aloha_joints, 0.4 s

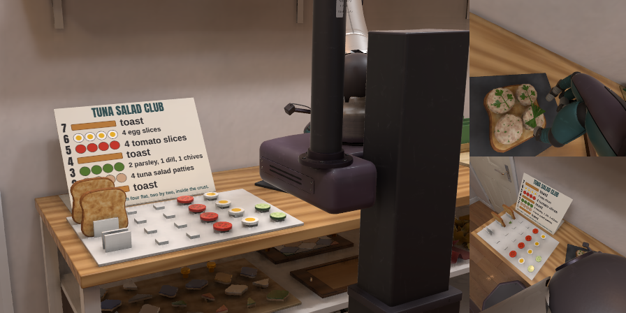R joints 31 64 1 74 37 7 -45, 651 -301 77, 0 0 -100, 93 -36 0, 32, tips 14 14 124, 15 79 125, 7 44 68, -10 40 60, -22 40 54. Torso joints 854. Base. Camera -831 708 529, 87 -44 -24, -45 -89 -1
[0.534, 1.112, 0.022, 1.289, 0.654, 0.124, -0.782, 0.33, 0.014, 0.014, 0.124, 0.015, 0.079, 0.125, 0.007, 0.044, 0.068, -0.010, 0.040, 0.060, -0.022, 0.040, 0.054, 0.854, 0.000, 0.000, 0.000]

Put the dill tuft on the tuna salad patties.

[0.513, 1.060, -0.015, 1.312, 0.662, 0.162, -0.766, 0.34, 0.014, 0.014, 0.124, 0.015, 0.079, 0.125, 0.007, 0.044, 0.074, -0.010, 0.040, 0.064, -0.021, 0.038, 0.057, 0.854, 0.000, 0.000, 0.000]
